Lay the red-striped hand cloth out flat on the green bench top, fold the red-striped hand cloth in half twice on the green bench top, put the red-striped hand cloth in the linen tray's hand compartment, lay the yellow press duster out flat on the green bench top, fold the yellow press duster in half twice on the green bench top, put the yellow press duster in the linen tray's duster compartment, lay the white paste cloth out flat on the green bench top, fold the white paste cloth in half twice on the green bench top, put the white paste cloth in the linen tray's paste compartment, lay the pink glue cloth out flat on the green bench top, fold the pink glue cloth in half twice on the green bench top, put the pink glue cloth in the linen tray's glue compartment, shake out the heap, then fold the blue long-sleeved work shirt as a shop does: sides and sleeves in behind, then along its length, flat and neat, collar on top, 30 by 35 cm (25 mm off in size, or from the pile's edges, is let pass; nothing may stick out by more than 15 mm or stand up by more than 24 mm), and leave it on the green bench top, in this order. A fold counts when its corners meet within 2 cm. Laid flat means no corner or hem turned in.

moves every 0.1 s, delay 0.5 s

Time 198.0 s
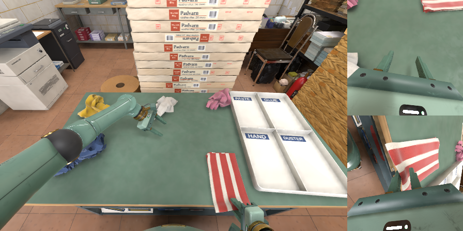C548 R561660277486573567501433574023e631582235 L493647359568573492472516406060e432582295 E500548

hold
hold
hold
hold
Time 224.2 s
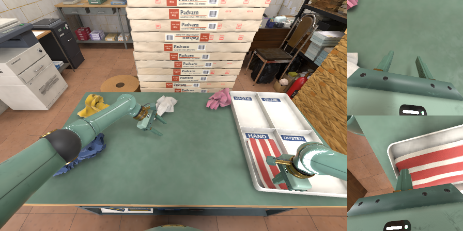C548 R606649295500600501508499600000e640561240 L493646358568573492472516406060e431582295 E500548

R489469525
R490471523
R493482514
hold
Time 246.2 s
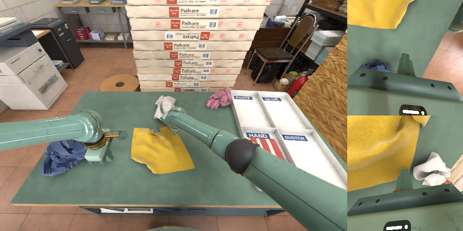C548 R497659369482586548435453560000e550587291 L442636313502600497498498400000e383558275 E500548

R518502504500506503500
R523502505500507504500
R524502504500507505500
R524502503500507505500
R524502503499507504500
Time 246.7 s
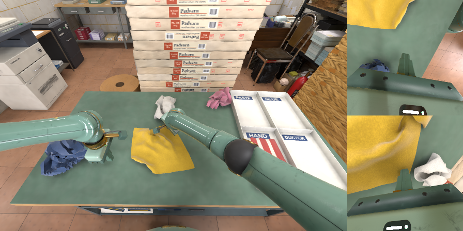C548 R497659369481586548435452560000e550588291 L442636313502600497498498400000e383558276 E500548

R524502503499507504500
R524502502499508504500
R525502500499508504500
R524502499499507504500
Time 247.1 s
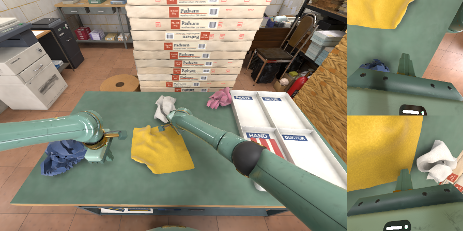C548 R504659371481584550444449565000e557590290 L442636313502600498498498400000e383558276 E500548

R523502499499506504500
R523502499498507503500
R523502498497507503500
R523502497497507504500
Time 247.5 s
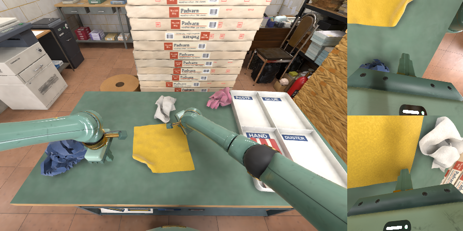C548 R514659372480583552454446571000e565592289 L442636313502600497498498400000e383558276 E500548

R523502496497507504500
R524502496497507503500
R523501494496508503500
R522501492495508503500
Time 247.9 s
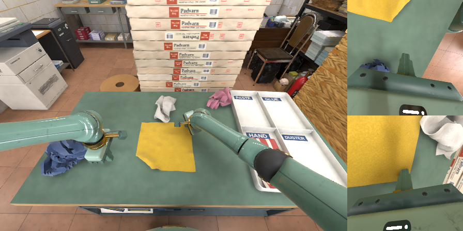C548 R523659372481583552465444575000e572594287 L442636313502600498498498400000e383558276 E500548

R523501491495508503500
R523501491495508503500
R521501490495508503500
R520501489494508502500
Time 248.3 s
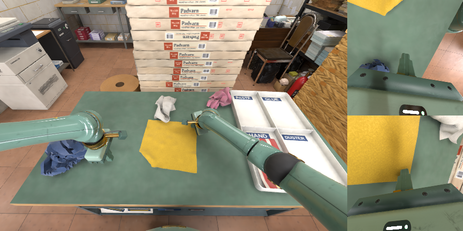C548 R532659371481584551476446580000e579595285 L442636313502600498498498400000e383558276 E500548

R519502488494508502500
R519502487494509502500
R518502486493509502500
R517502485492508502500
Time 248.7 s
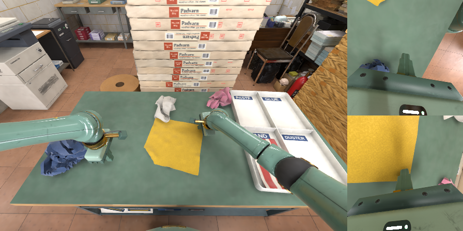C548 R541659368483586548488450586000e585596282 L442636313502600497498498400000e383558276 E500548

R517502484492508501500
R517502483493509501500
R516502482492509501500
R515502482492509500500
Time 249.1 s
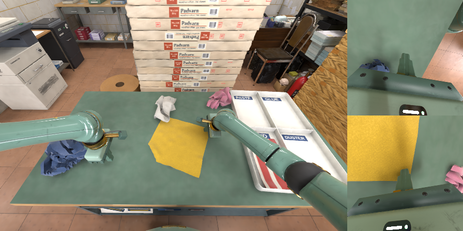C548 R549659363485589543500457590000e591596279 L442636313502600497498498400000e383558276 E500548

R514503482492509500500
R513503481491510500500
R512503480491510499500
R511503478491510499500
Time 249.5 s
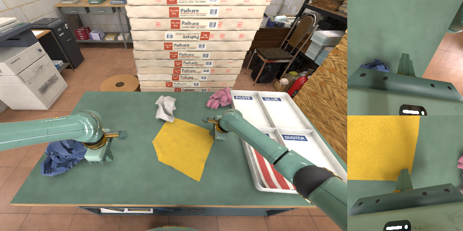C548 R556659356488593535515467593000e597596275 L442636313502600497498498400000e383558276 E500548

R510503477491510499500
R509503477491510499500
R508503478493510499500
R507503478495510500500
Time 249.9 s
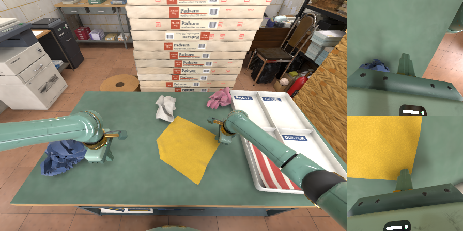C548 R561659350491596526526477594000e599596273 L442636313502600498498498400000e383558276 E500548

R506502477496510500500
R507502477496509500500
R506502478497509500500
R504502478498510500500
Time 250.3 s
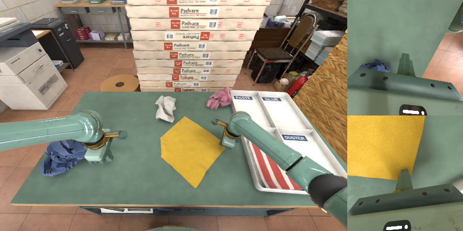C548 R565659342495599516539487591000e602596271 L442636313502600497498498400000e383558276 E500548

R503503478499510501500
R503503477499509501500
R502503476499509501500
R502503475499510501500
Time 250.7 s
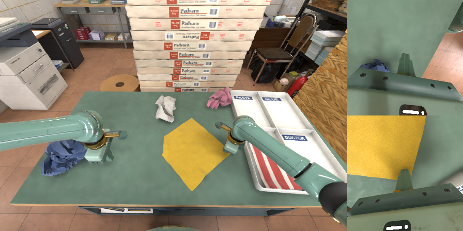C548 R568659332497599510553493584000e607597264 L442636313502600497498498400000e383558276 E500548

R501503475499510501500
R501502476499510501500
R501502476499510501500
R501502477499509501500
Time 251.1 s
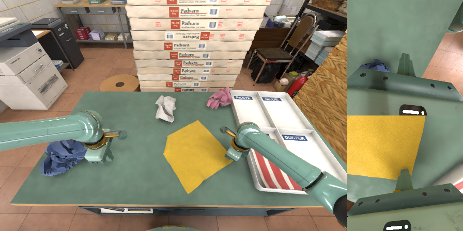C548 R569660323498599510565494576000e612597258 L442636313502600497498498400000e383559276 E500548

R500502477499509500500
R500502479500509500500
R500502486
hold
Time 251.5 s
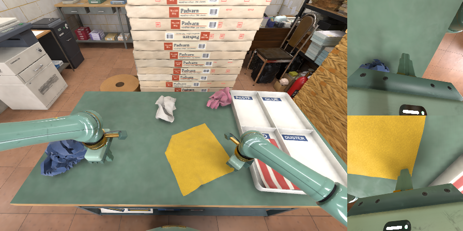C548 R569660315497600510574495567000e615596253 L442636313502600497498498400000e383558276 E500548

R500502498499500500500
hold
hold
R496494501497501499514
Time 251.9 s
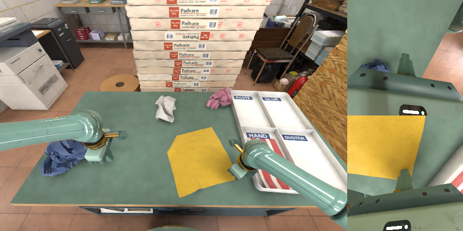C548 R569660305498599510583496556000e619595246 L442636313502600497498498400000e383558276 E500548

R492485503495502499510
R491479506495502498500
R491480507495502498521
R480486512496505499500
